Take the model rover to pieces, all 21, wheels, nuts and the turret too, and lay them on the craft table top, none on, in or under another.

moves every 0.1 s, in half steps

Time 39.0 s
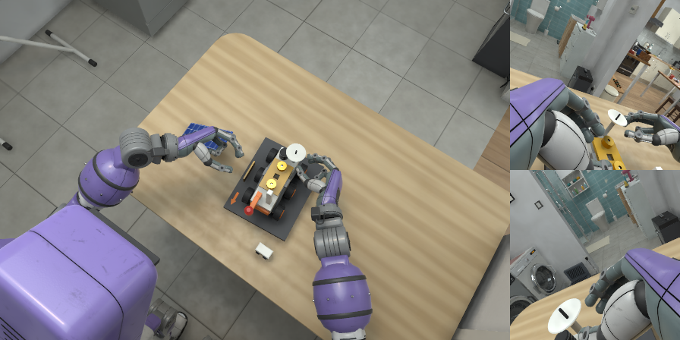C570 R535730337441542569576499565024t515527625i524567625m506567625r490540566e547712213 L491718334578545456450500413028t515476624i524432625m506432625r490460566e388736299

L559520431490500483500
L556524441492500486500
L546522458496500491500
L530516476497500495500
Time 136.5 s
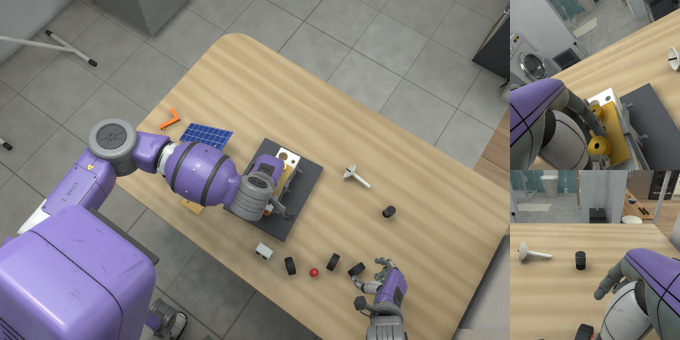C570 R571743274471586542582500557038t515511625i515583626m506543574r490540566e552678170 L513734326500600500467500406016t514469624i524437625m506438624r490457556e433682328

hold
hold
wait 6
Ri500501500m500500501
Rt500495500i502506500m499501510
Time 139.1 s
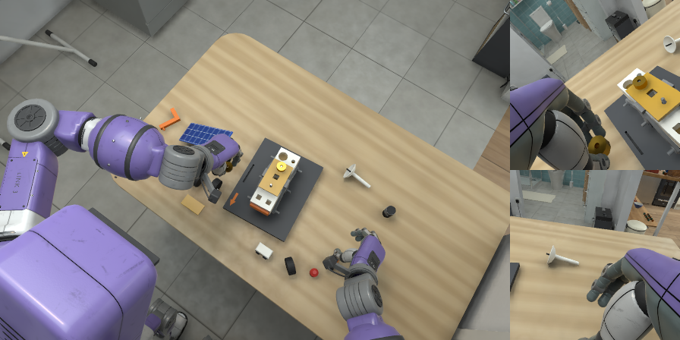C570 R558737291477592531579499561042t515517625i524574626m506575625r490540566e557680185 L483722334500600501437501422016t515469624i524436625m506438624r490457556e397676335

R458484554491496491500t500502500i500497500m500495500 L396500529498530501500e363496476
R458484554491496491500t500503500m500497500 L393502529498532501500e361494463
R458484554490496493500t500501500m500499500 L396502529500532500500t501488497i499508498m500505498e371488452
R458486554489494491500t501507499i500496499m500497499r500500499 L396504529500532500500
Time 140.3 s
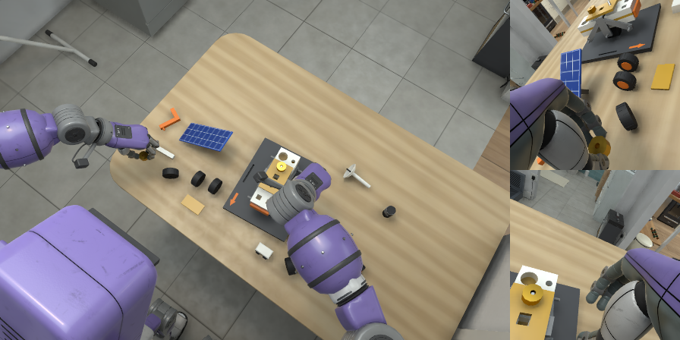C570 R531729325493599508573500569034t515522624i524571625m506571625r490540566e552680234 L427746349500600500402500481016t514469624i524437625m506438624r490457556e344674309

R456488556491494491500 L486584505500524500500
R458490552491496491500 L491564504503518500500
R460494548491496491500 L496544501
R469500539494498495500e463490551 L500528500
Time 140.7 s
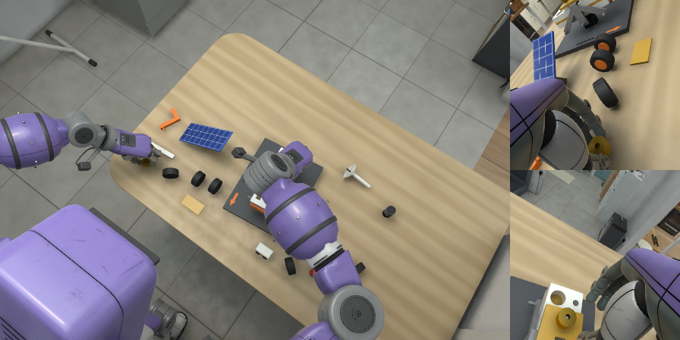C570 R522727336499600501570500571034t515522624i524571625m506571625r490540566e543678249 L426758350500600500400500491016t514469624i524437625m506438624r490457556e347677313

R478506528498500497500 L502516499500500500500
R487506516 L500508500t501493498i499504499m500503499
L500502500502500499500t500499500i500501500m500501500
R498502501 L500500500t500501500i500499500m500499500
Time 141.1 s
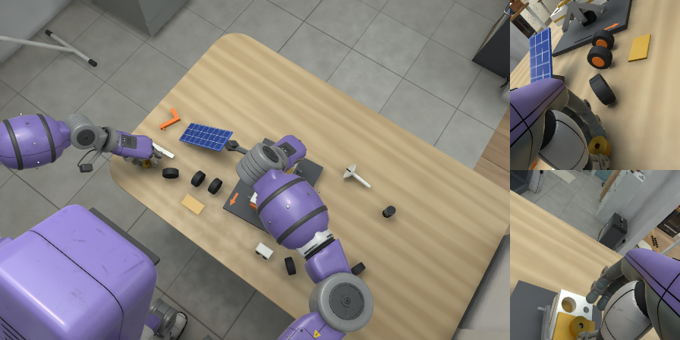C570 R520728339500600500571500571034t515522624i524571625m506571625r490540566e539677254 L426760350500600501400500491017t514469624i524436626m506438624r490457556e348678313

Lt500501500i500498500m500498500
R500500500 Lt500502500i500498500m500497500
Lt500502500i500497500m500497500
Lt501508500i500493500m500492500r500501503
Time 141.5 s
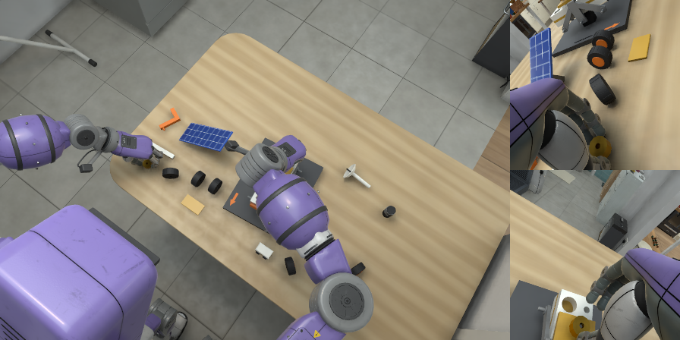C570 R520728339500600500570500571034t515522624i524571625m506571625r490540566e539678254 L426760350500600501400500491022t514472624i524434626m506435624r490457556e348678313

Lt501508500i500493500r500501505
Lm500494501r500501505
R500502500500508500500 L500490500r500501505
R500508500500522500500 L500474500r500501505
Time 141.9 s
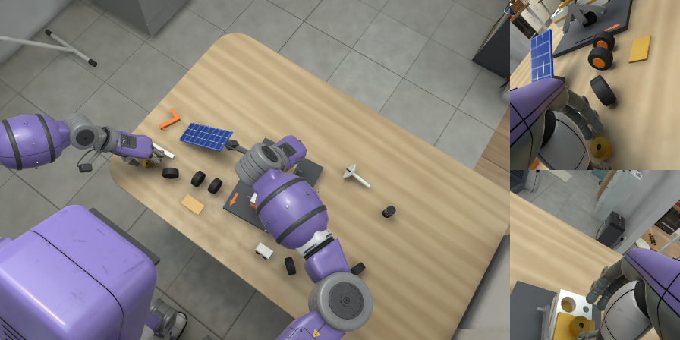C570 R520728339500600500572500569034t515522624i524571625m506571625r490540566e538678254 L426759350500600501400500491037t515479624i524427626m506427625r490458562e347678313

R498512501500532500500 L500458500r500501504
R500512500500534500500 L499444498
R500514500500534500500 L500442500
R500516500500536500500 L502452499
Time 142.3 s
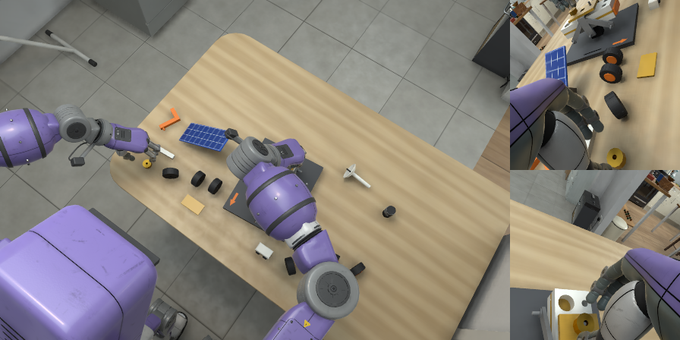C570 R520731339499600501587500550034t515522624i524571625m506571625r490540566e534680259 L426749350500600501400500491037t515480624i524427626m506427625r490459566e345675310

R500516500499534498500e471504525 L500472500
R500516500499534498500e470502526 L500490500
R498514501500530500500
R498514501500526500500t500501500
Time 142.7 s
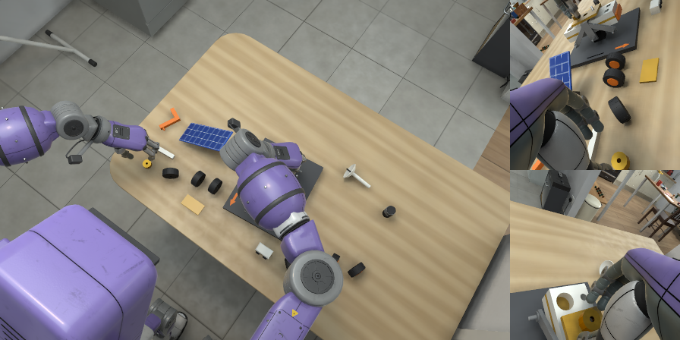C570 R520734339500600500596500527034t515522624i524571625m506571625r490540566e528681263 L426745350500600501400500491037t515480624i524427626m506427625r490459566e344674310

R500510500500518500500t500506500i500494500m500494500
R500504500500506500500t500512500i500488500m500488500
R500500500500498500500t500511500i500488500m500488500
Rt500505499i500498499m500498499r500500499
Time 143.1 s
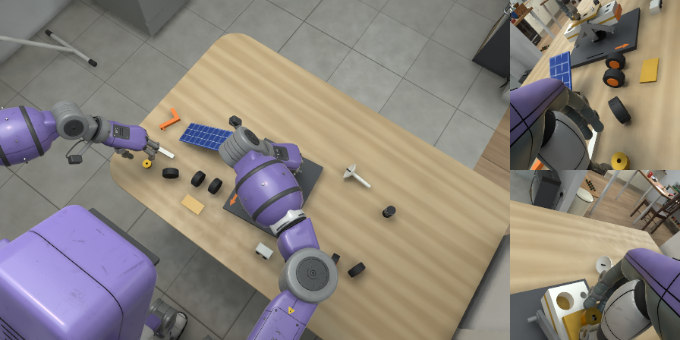C570 R520735339500600500598500520018t515529625i524561626m506563626r490540566e526682265 L426745350500600501400500491037t515480624i524427626m506427625r490459566e344674310

R503500500500496500500t501509497i499500499m500499498r500500497
R501500502500496500500t501512496i499499498m500497497
R503500500500470500500t500508497i499499499m500497498r500500497
R503500500500426500500t500508497i500498499r500500497 L500500500501500502500
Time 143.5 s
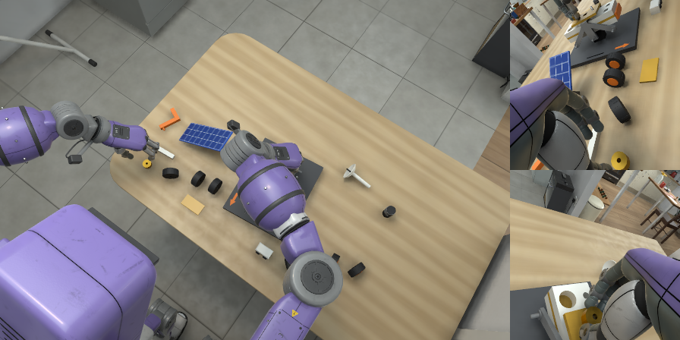C570 R520736339499600500593501536018t516531624i523563624m506564625r490540563e528682263 L426745350500600501400500491037t515480624i524427626m506427625r490459566e344674310

R504500499500396500500t499509497i500497499m500496498r500500497e576488434
R502498499500390500500t499511497i500496499r500500497
R502500499500390500500r500501497
R503500500501390502500t498512497i499496499m499495498e545494442
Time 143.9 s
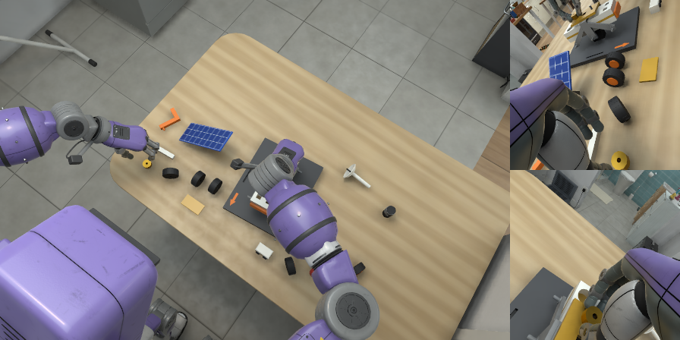C570 R520736339500600499538501592017t517531624i524563624m507564624r490541559e542681250 L426745350500600502400500491037t515480624i524427626m506427625r490459566e344674310

R503500500501398502500r500501497e532484458
R503500500503410500500i499495499
R503500500503418500500r500501498
R504500502501418502500
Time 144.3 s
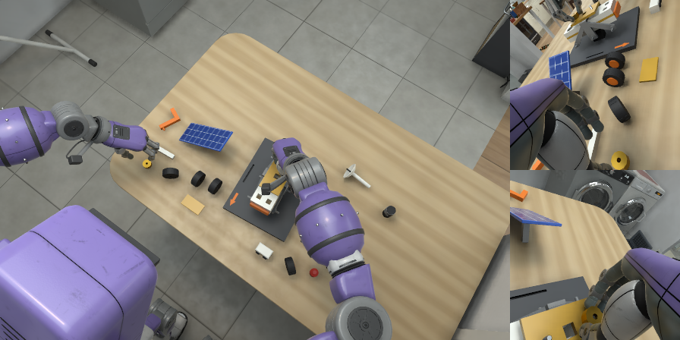C570 R520736339500600499474501597016t516531624i523563625m506564624r490542556e546680244 L426745350499600501400500491037t515480624i524427626m506427625r490459566e344674310

R502500503501418502500
R502498503501414502500
R501498502501414502500
R501498502501414502500
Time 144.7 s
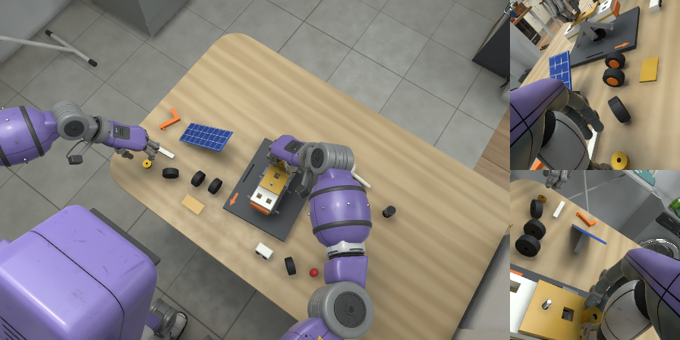C570 R520736339500600499422500563016t516532624i523563625m506564624r490542556e540685251 L426745350499600502400500491037t515480624i524427626m506427625r490459566e344674310

R498498501501430502500t499506498i500497499m500497499
R497498502501466502500t500501500i500499500m500499500
R498498501500508500500t500499500i500501500m500501500
R501500502499550498500t500499500i500502500m500502500
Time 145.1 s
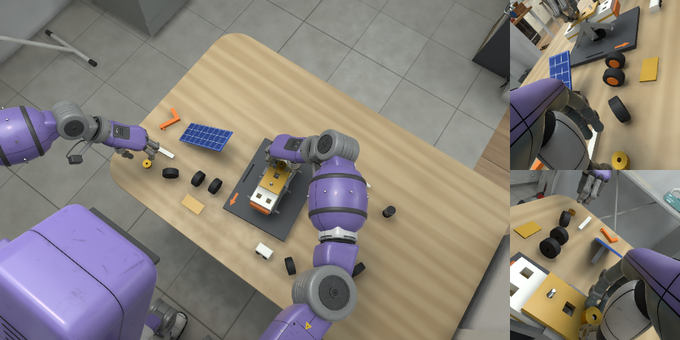C570 R520735339500600500415500553019t516529624i524563625m506565625r490542556e533685258 L426745350500600501400500491037t515480624i524427626m506427625r490459566e344674310

R502500499499578498500t500498500i500503500m500503500e562498432
R499500498500584500500t500498500i500503500m500503500
R497498500503582500500t499494500i500507500m500505500r500499503
R497502500501582502500t499494500r500499505
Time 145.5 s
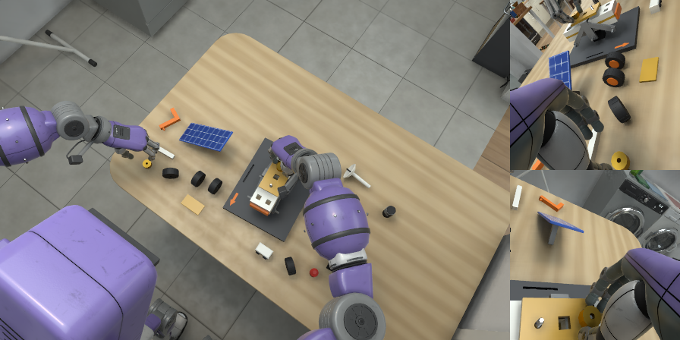C570 R520735339501600500460500592029t516526624i524569625m506569625r490542558e544683246 L426745350500600501400500491037t515480624i524427626m506427625r490459566e344674310

R500498500501580502500t499495500m501503500r500499505
R500500500501582502500r500499506
R498500501500588500500r500499505
R498500501500594500500
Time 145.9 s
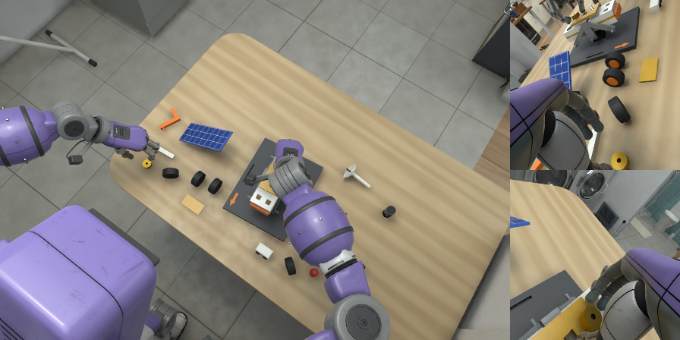C570 R520736339500600500514500599034t515522624i524572625m507571625r490540564e545680245 L426745350499600501400500491037t515480624i524427626m506427625r490459566e344674310

R500498503500602500500
R501500502500608500500r500500501e452504561
R501500502499612498500
R500500500499614498500
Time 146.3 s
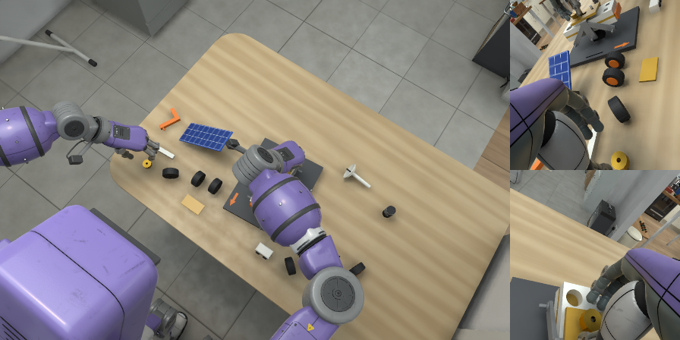C570 R520735339499600501585500552034t515522624i524572625m507571625r490540566e536681256 L426745350499600501400500491037t515480624i524427626m506427625r490459566e344674310

R497498500497590500500t500505500i500496500m500496500
R499500498497544500500t500510500i500491500m500491500e462498529
Rt500511500i500489500m500489500
Rt500505500i500495500m500496500
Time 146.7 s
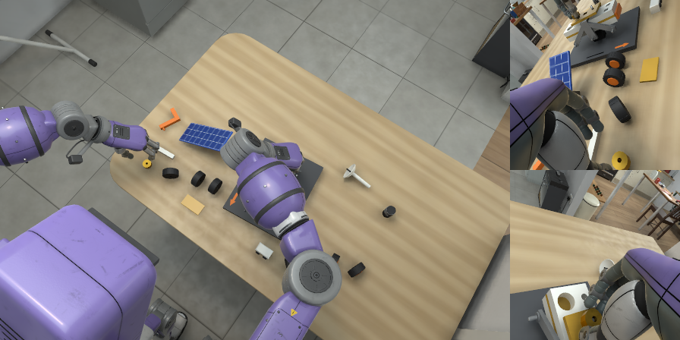C570 R520735339499600500597500525019t515529625i524563625m507563625r490540566e527681264 L426745350499600501400500491037t515480624i524427626m506427625r490459566e344674310

R499502498499498498500t500502499i499503500m500502500r500500499 L500500500
R500502500500496500500t500507497i499503499m499500498r500500497
R500502500500476500500t501510496i499499499m499497498
R502502499500436500500r500500497
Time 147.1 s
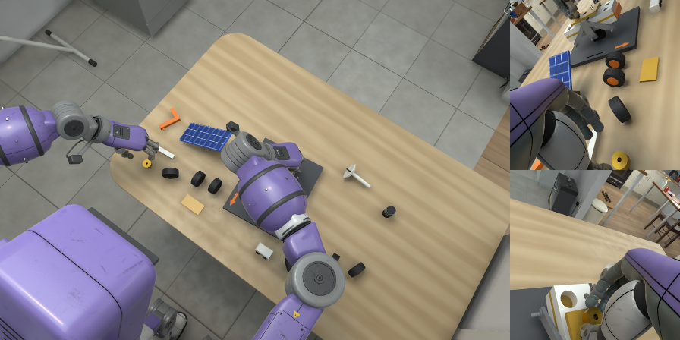C570 R519735339500600500592500538017t516532623i523564624m506565624r490540563e529682263 L426745350500600501400500491037t515480624i524427626m506427625r490459566e344674310

R504500499500404500500t500510497i500496499m500494498r500500497e569490439
R502500499500392500500i500496499
R500500500500392500500r500500497
R500500500501392502500e544494444
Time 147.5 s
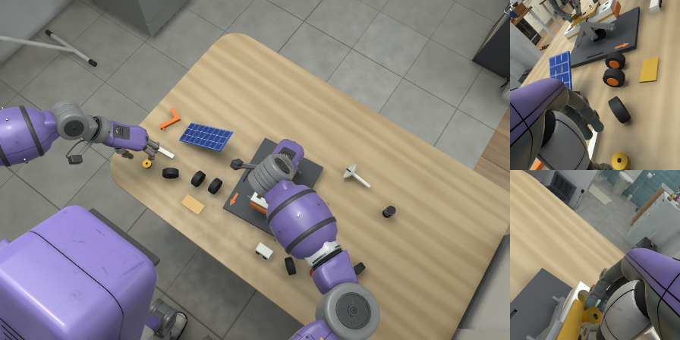C570 R519736339500600499539500592017t517532623i523563624m506564624r490540560e542680250 L426745350500600501400500491037t515480624i524427626m506427625r490459566e344674310

R503500500500398503500r500501497
R504498499501408502500t498510498e517490478
R503498500501416502500
R503498500501418502500r500501498
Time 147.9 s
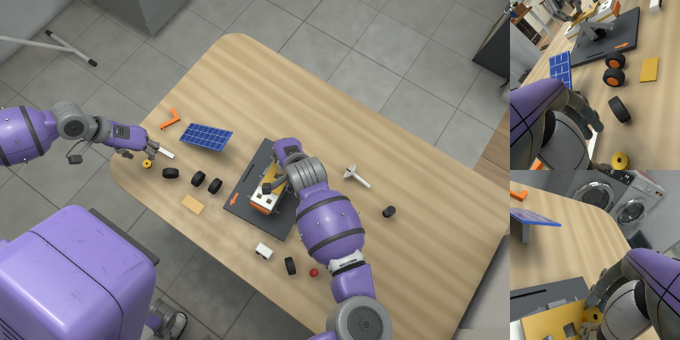C570 R520735339500600499473501596016t516532624i523563624m506564624r490541557e546679245 L426745350499600501400500491037t515480624i524427626m506427625r490459566e344674310

R501500502501418502500
R501500502501418502500i499496499m500493498r500501499
R501500502501418502500
R501500504501416502500
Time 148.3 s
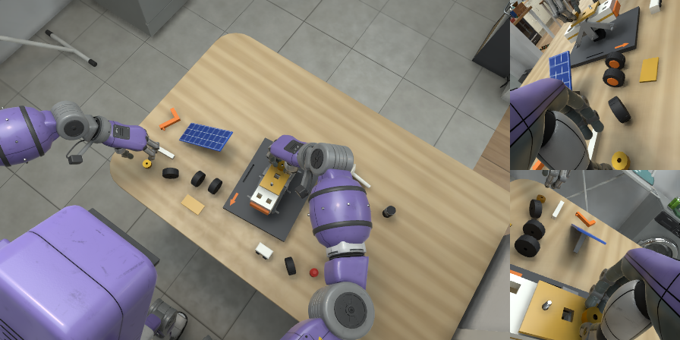C570 R520735339500600500424500565016t516532624i523563624m506564625r490542556e540684251 L426745350499600502400500491037t515480624i524427626m506427625r490459566e344674310

R500500503501428502500t499507498i500498500m500496499
Rt499501500i500499500m500499500
R498500501500504500500t499500500i500501500m500501500
R501500502499546498500t499499500i500502500m500502500e545498456
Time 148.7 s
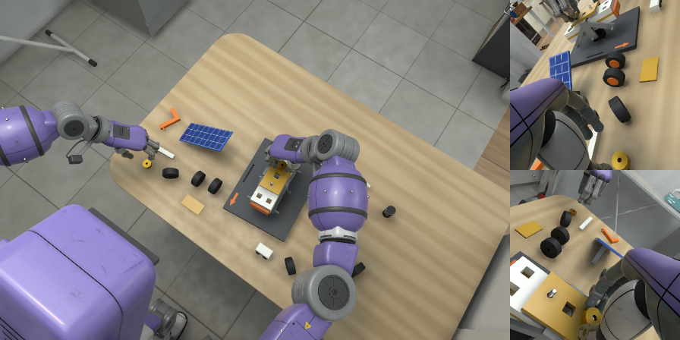C570 R520735339500600500414500551019t517530624i523563624m506565625r490542556e533684259 L426745350499600501400500491037t515480624i524427626m506427625r490459566e344674310

R501500502499574498500t499499500i500503500m500503500
R499500498500584500500t500498500i500503500m500503500
R497498500501582502500t500494500i500507500m500506500r500499503
R497498500501580502500t499494500i500507501m500505500r500499505
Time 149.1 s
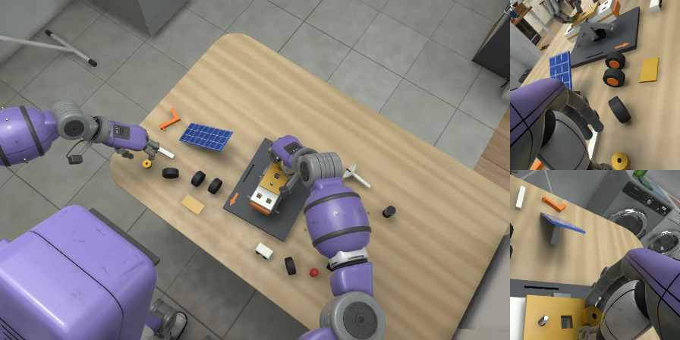C570 R520735339501600499458501591028t516526624i523569624m506570625r490542558e544682247 L426745350500600501400500491037t515480624i524427626m506427625r490459566e344674310

R497500500501580502500t499495500i500504501r500499505
R499500498501580502500t499497500r500499506
R500500500501580502500r500499505
R500500503500590500500
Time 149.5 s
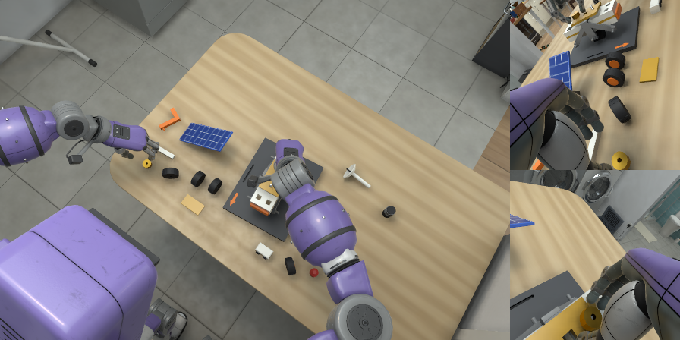C570 R520735339499600500516501599034t515522624i523572625m506572625r490540565e546677245 L426745350499600501400500491037t515480624i524427626m506427625r490459566e344674310

R500500503500598500500
R500498503500608500500r500500501e456500556
R501498502499610498500
R501498502499612498500
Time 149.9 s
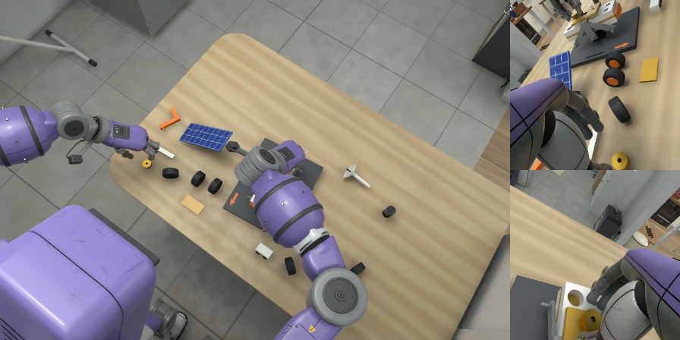C570 R520735339499600501582500558034t515522624i523572625m506572625r490540566e537678256 L426745350499600501400500491037t515480624i524427626m506427625r490459566e344674310

R497502500499608498500e419508569
R496502498497572500500
R499500498497530500500
hold
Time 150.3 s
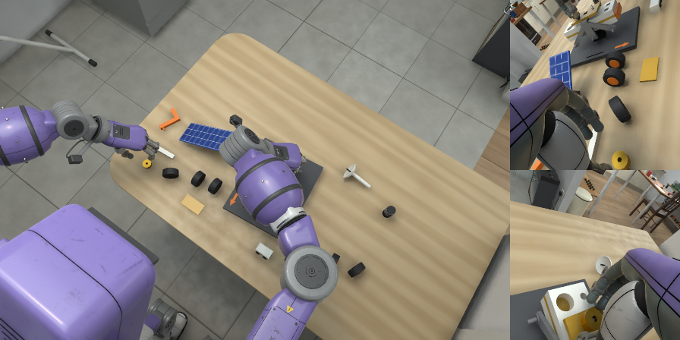C570 R520735339499600500598501518034t515522624i523572625m506572625r490540566e526679265 L426745350499600501400500491037t515480624i524427626m506427625r490459566e344674310

hold
R497500500499498498500t500502500i500498500m500499500
R498500501t500508500i500493500m500493500
R500500500500496500500t500512500i500488500m500489500
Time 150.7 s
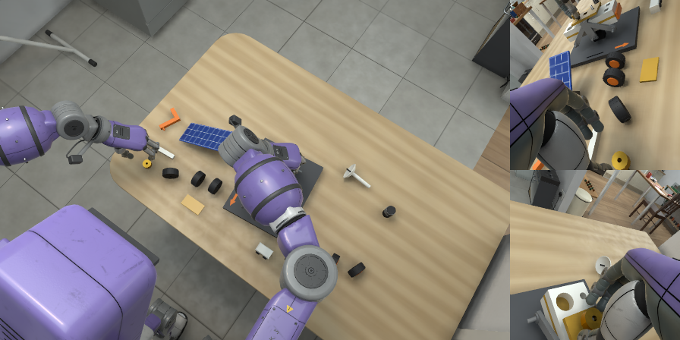C570 R520735339500600500598500519026t515527624i523567625m506568625r490540566e526679265 L426745350499600501400500491037t515480624i524427626m506427625r490459566e344674310

Rt500511500i500489500m500489500
R502500499500498500500t500502499i500500499m500501500
R502500499500490500500t500506498i500501499m500501499r500500498
R500502500500452500500t501511495i499499498m500498497r500500497
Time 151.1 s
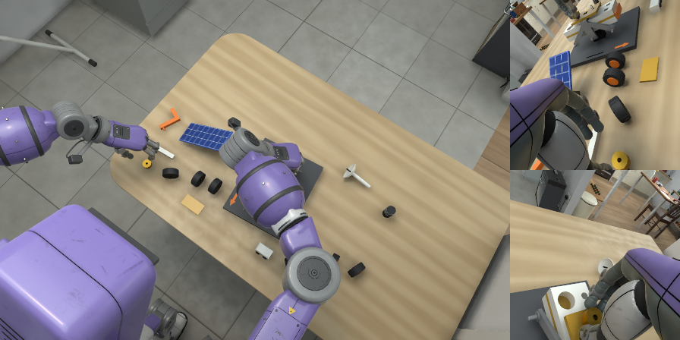C570 R520735339500600500597500524019t516530624i523563625m506565625r490540566e527679264 L426745350500600501400500491037t515480624i524427626m506427625r490459566e344674310

R503500500500412500500t501512496i499496499
R504500499500392500500t500512496i499494498m500494498r500500497e575488433
R502498499501388502500t500511497i500494499r500500497
R502498499501388502500t499511497
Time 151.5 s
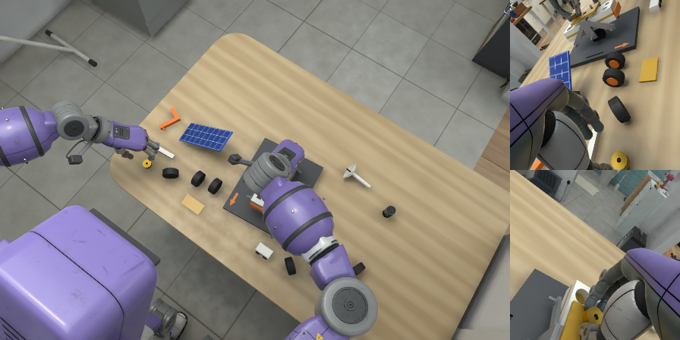C570 R520735339500600499549501587016t517532623i524562625m506564624r490540561e541678252 L426745350499600501400500491037t515480624i524427626m506427625r490459566e344674310

R500500500501394502500r500500497e537492452
R500500500501404502500e522484469
R503500500501414502500
R504498502501422502500r500501498
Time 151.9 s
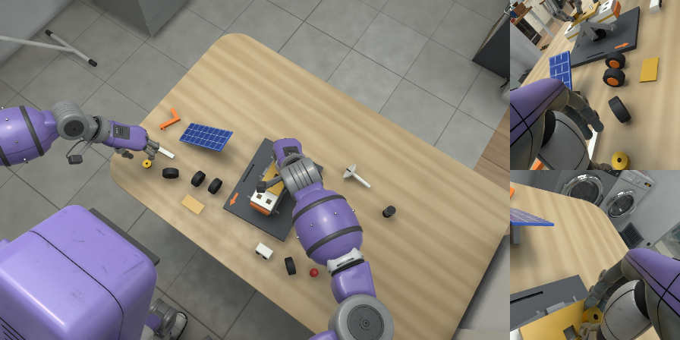C570 R520735339500600499482501598016t516532624i524562625m506564624r490540559e546676245 L426745350500600501400500491037t515480624i524427626m506427625r490459566e344674310

R504498502500422500500
R501500502500422500500
R501498502501422502500r500501499
R501498502501418502500e451534552
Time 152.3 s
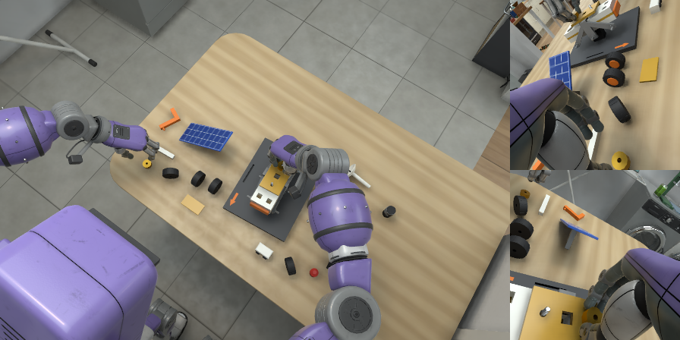C570 R520735339500600499431501573016t517532624i524562625m507564624r490542557e542682249 L426745350499600502400500491037t515480624i524427626m506427625r490459566e344674310

R501500502501414502500r500501499
R498500501501436502500t499505498i499498499m500498499
Rt499500500i499500500m500501500r500499501
R500498503499518498500t500499500i500501500r500499501
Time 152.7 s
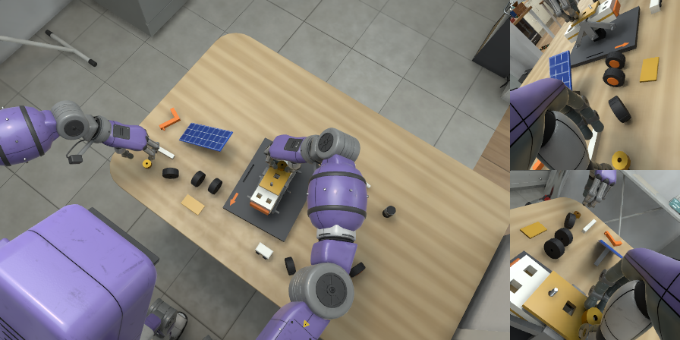C570 R520735339500600500410499544018t517530624i523562625m507564624r490542556e532684259 L426745350499600501400500491037t515480624i524427626m506427625r490459566e344674310

R501500502499560498500t500499500i501502500m500502500
R500500500500582500500t499499500i501503500m500503500
R499498498501586502500t500497500i500504500m500504500e553486440
R497498500501586502500t499494500i500507500m500506500r500499504
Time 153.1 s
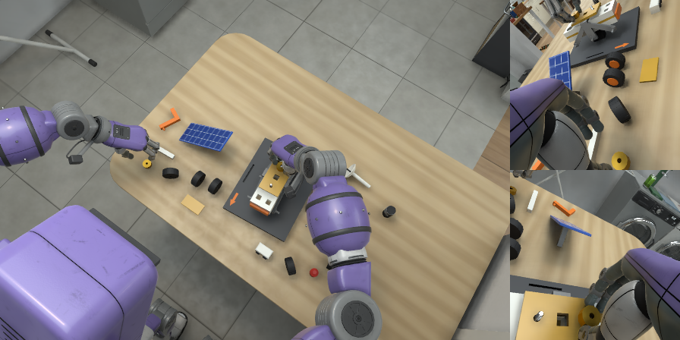C570 R520735339501600500451501587025t517527624i524566625m507568625r490542557e543684248 L426745350499600501400500491037t515480624i524427626m506427625r490459566e344674310

R497500500501582502500t499494500m500504500r500499505
R498500501501582502500i500504500r500499506e509490489
R500500500500584500500m500500501r500500505
R500500500500590500500m500500501
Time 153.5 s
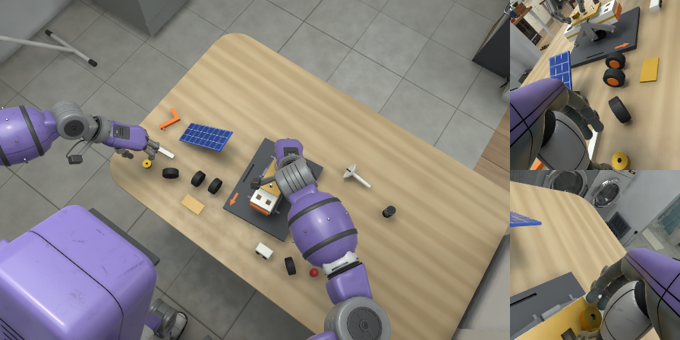C570 R520735339500600499502501600034t516523624i524571625m507572625r490540564e546681244 L426745350500600501400500491037t515480624i524427626m506427625r490459566e344674310

R500500503500600500500r500500502
R501500502500606500500e461504552
R498500501500614500500
R500500500499612498500e430504571
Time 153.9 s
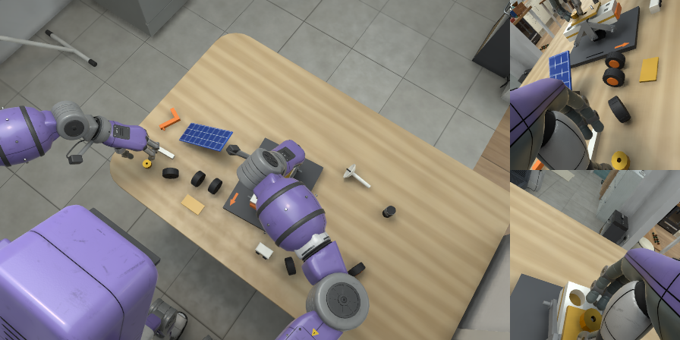C570 R520735339499600501578500562034t516522624i524571625m507572626r490540566e538682254 L426745350499600501400500491037t515480624i524427626m506427625r490459566e344674310

R500500500497612500500m500499500
R499500498497582500500t499505501i500495501m500493500
R496502498497538500500t499511501i500489501m500488500
R499500498499508498500t499511500i500488500m500489500
